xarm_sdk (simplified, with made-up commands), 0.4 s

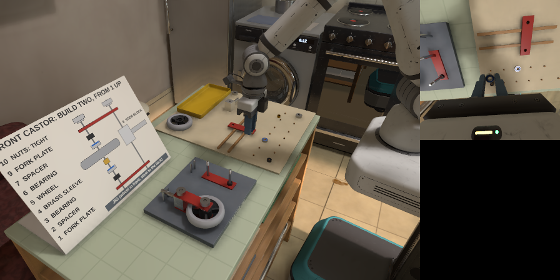R 464 256 912, 0 -1 -100, 10 -100 1, 21. Camera 87 975 1453, 48 -65 -59, -81 -59 -1
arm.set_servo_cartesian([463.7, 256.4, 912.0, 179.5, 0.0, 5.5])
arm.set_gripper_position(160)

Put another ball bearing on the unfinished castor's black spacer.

arm.set_servo_cartesian([439.9, 357.1, 909.9, 179.9, 0.0, 5.5])
arm.set_gripper_position(78)
